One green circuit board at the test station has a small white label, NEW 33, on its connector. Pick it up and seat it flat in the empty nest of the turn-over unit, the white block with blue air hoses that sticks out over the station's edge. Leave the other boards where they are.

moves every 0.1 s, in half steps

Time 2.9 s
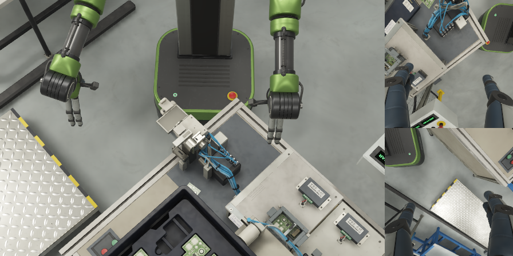C565 R403861442500600500499500400126t500425646i512574647m488574647e428777502 L555861428500600500501500600126t500575645i512426647m488426647e556769490

R502498504 L502496504
L502498504
R503498503500498500500
R503496503500496500500 L505500507
R503494500500492500500t500501500i500499500m500499500 L508500507497498500500
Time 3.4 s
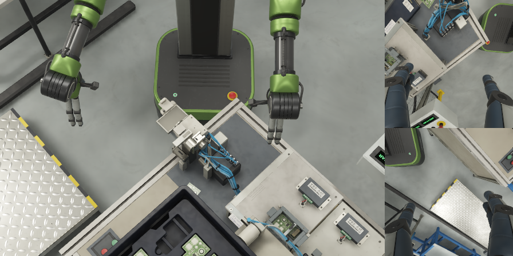C565 R404861442500600500499500400126t500425646i512574647m488574647e428777502 L555861428500600500501500600126t500575645i512426647m488426647e556769490

R506494500500488500500t500503501i500498501m500498501 L513502509
R510492498500484500500t500508503i500494502m500494502 L515506510497496500500
R513492498500480500500t500503501i500498501m500498501 L518510513497496500500
R513490498500476500500t500509503i500493502m500493502 L522512514494494500500
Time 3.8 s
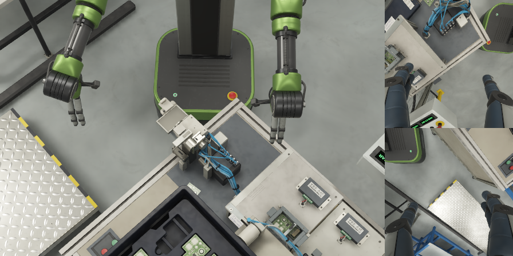C565 R405860441500600500507500400122t500430648i512570648m488570648e430777502 L558862429500600499500501600126t500575645i512426647m488426647e557771492

R515490498500472500500t500501500i500499500m500499500 L526514512494494500500
R515488498499468502500t500513503i500490503m500490503 L529516515494494500500
R520486496499464502500t500496498i500503499m500503499 L532518518493494499500
R524484494500462500500t500508501i500494501m500494501 L537518522493492499500
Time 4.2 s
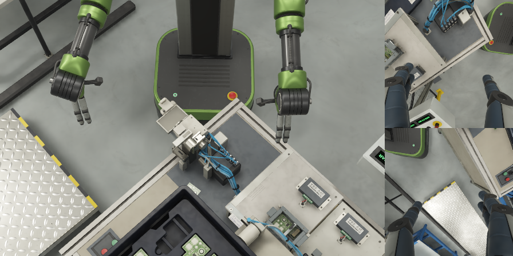C565 R407858440500600500525500403110t500438649i512564650m488564650e432779504 L562865431500600496496504600126t500575645i512426647m488426647e560775496

R525484493500458500500t500494496i500504497m500504497 L539518526493490499500
R526482491500456500500i500502497m500502497 L540518527492490501500
R524484491500454500500t500495497i500502497m500502497 L539520529490490499500
R524484494500452500500t500504500i500498500m500498500 L537524530490490499500
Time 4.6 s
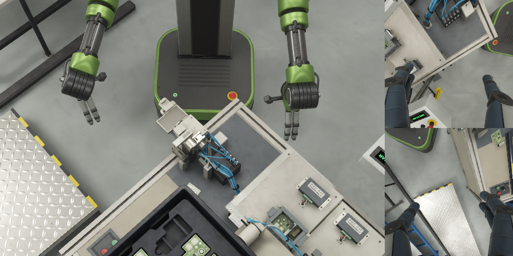C565 R411856438500600500547500412116t500433646i512566647m488566647e436781506 L568868434501600491491509599126t500575645i512426647m488426647e562780503

R524486494500452500500t500518503i500488503m500488503 L537522530491490498500
R524484491500452500500t500505501i500496501m500496501 L537520530491490498500
R525484493500452500500t500511501i500490501m500490501 L537518530491490498500
R525484493500452500500t500497499i500503499m500503499 L537518530491490498500
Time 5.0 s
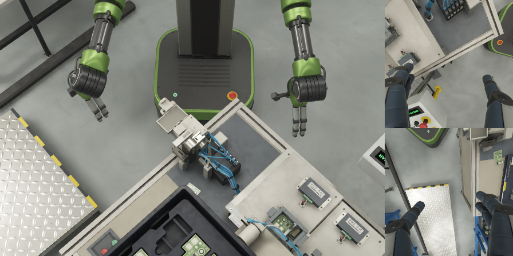C565 R415854437500600501569500428098t500443648i512559648m488559648e439783508 L575872439502599486485514598126t500575645i512426647m488426647e564785510

R525484493500452500500t500509499i500495500m500495500 L536516529491490498500
R525484493499452502500t500494498i500505498m500505498 L536514529491490498500
R524484491499452502500t500504500i500496500m500496500 L535512530493490499500
R525484490500454500500t500494499i500504499m500504499 L533510532491490498500
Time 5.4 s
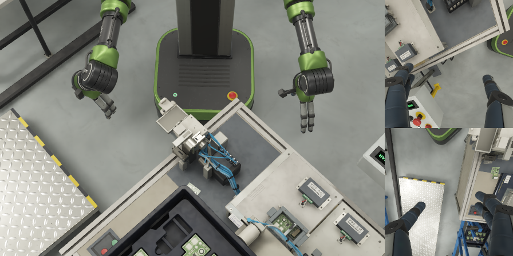C565 R419851435500600500586500449097t500445647i512558648m488558648e442785512 L581875443504598482480518596126t500575645i512426647m488426647e566788517

R524486491500454500500t500499499i500501499m500501499 L532508533491490498500
R525486493498452499500t500506500i500496500m500496500 L531508535491490498500
R524486494498452499500t500499499i500497499m500497499 L531506535491490498500
R521484494500452500500t500504500i500497500m500497500 L529506539491490498500
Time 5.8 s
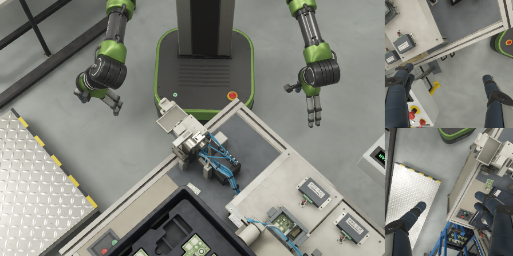C565 R423849433500600500597500474092t500447646i512556647m488556647e444787515 L586876448506597478475523594126t500575645i512426647m488426647e566792524

R521484494500452500500t500512499i500490500m500490500 L530506542491490498500
R522482493499452502500t500503500i500498500m500498500 L527504542491490498500
R524484491500452500500t500509500i500491500m500491500 L527502542491492498500
R524484491500454500500t500495500i500499500m500499500 L527500542493490496500
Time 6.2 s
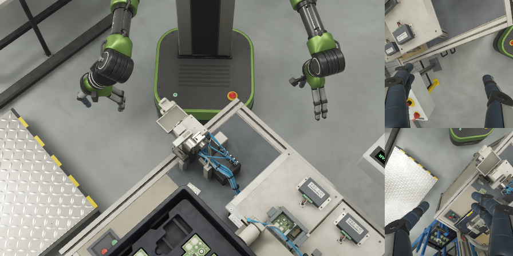C565 R427847432500600501600500501081t500453646i512551647m488551647e446789518 L591877455508596473470528591126t500575645i512426647m488426647e566795533

R523484489498454499500t500495500i500500499m500500499 L525496541493490496500
R525486490498452499500t500496500i500500499m500500499 L525494541493490496500
R524484491498452499500t500498500i500501500m500501500 L523494544493490496500
R522482493499452502500i500499500m500499500 L523494544493490496500
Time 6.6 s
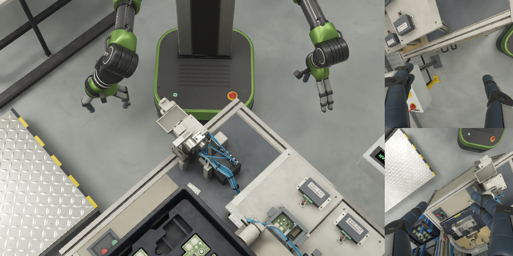C565 R431844430500600501596500528082t500450646i512549646m488549646e447790521 L595877461512595470466532588126t500575645i512426647m488426647e564797540

R522482493499454502500t500502499i500497500m500497500 L521494543493490496500
R522486493500454500500t500509500i500491500m500491500 L518494543493490496500
R522488493498456499500t500502500i500497500m500497500 L515494540493492496500
R519488493498460499500t500512500i500490500m500490500 L512492537493492496500
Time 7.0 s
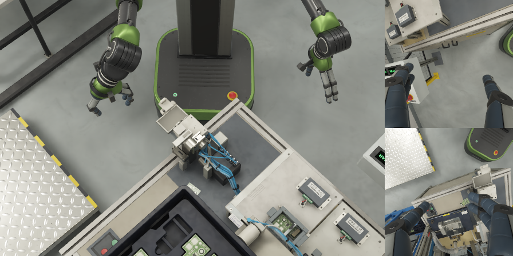C565 R435842428500600501586500552072t500455646i512544647m488544647e448791524 L598876467515593467462536585126t500575645i512426647m488426647e562798548

R517488493498464499500t500499500i500502500m500502500 L511492533493492496500
R514490493500468500500t500499500i500501500m500501500 L508492531
R512492495500472500500i500504500m500504500 L509492526494494498500
R511492496500476500500t500499500i500501500m500501500 L509492524
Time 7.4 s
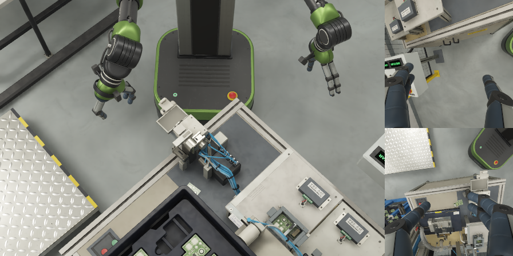C565 R437840427500600500574500567072t500455646i512544647m488544647e448792525 L600875472518592464459540582126t500575645i512426647m488426647e560798554

R510492498500480500500t500499500i500501500m500501500 L507492519497496497500
R507494501500484500500 L507494517497496497500
R506496500498488499500 L504496514
R504496501498492499500
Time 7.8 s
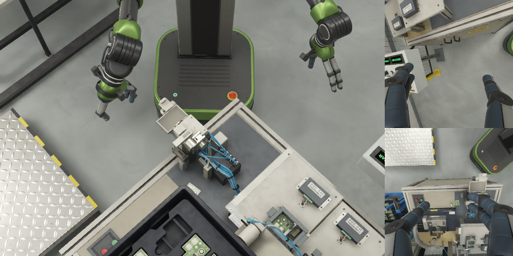C565 R439840426500600501567500574073t500454646i512544647m488544647e448792525 L601874475520591463458542580126t500575645i512426647m488426647e558798556

L502498507
R502496501500498500500
hold
R500498503
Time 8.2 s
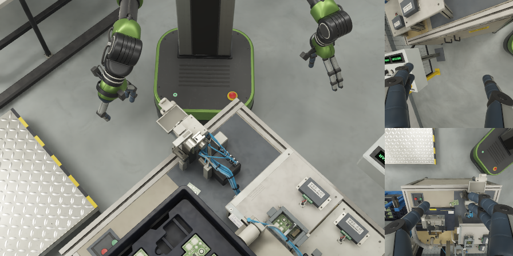C565 R439839426500600500565500576073t500454646i512544647m488544647e448792525 L602874476520591463458542580126t500575645i512426647m488426647e558798557

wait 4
L497498503
R499498504
hold
hold
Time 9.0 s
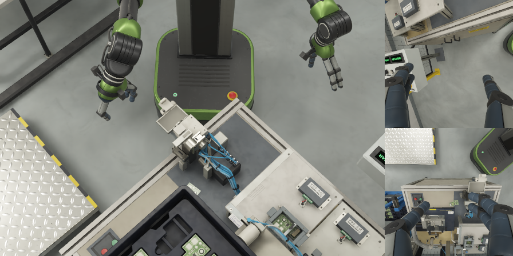C565 R439839427500600500565500576073t500454646i512544647m488544647e448792526 L601874476520591463458542580126t500575645i512426647m488426647e558798557

hold
R499498502
L500502503
R499496502e500506497 L500506503e501506498
Re500512497 L500510503e501512498
Re501518496 L499516502e501520498
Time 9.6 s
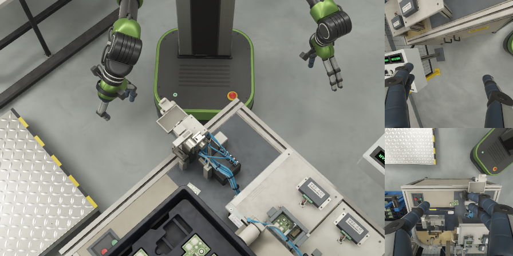C565 R439839427500600500565500576073t500454646i512544647m488544647e448793526 L601875476520591463458542580126t500575645i512426647m488426647e558799557

Re500522494 L499520502e501524498
Re500526494 L499526502e501528498
Re501530493 L499532502e501534498
Re499536492 L500536503e501538498
